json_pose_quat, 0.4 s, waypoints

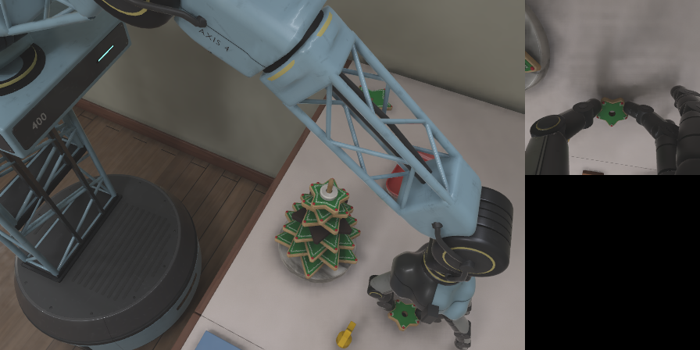R 881 -66 36, -1 0 -100, 100 9 -1, 32, tips 0 -29 176, 30 96 176, 0 26 178, -30 95 176. Camera 746 -380 759, -23 54 -81, 92 39 0
{"arm": {"position": [0.881, -0.066, 0.036], "rotation": [0.002, -0.674, -0.739, 0.002], "gripper": 0.032, "thumb": [0.000, -0.029, 0.176], "index": [0.030, 0.096, 0.176], "middle": [0.000, 0.026, 0.178], "ring": [-0.030, 0.095, 0.176]}}

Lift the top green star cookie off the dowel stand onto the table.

{"arm": {"position": [0.881, -0.066, 0.024], "rotation": [0.001, -0.674, -0.739, 0.002], "gripper": 0.017, "thumb": [0.000, -0.024, 0.175], "index": [0.030, 0.101, 0.173], "middle": [0.000, 0.019, 0.176], "ring": [-0.030, 0.101, 0.173]}}
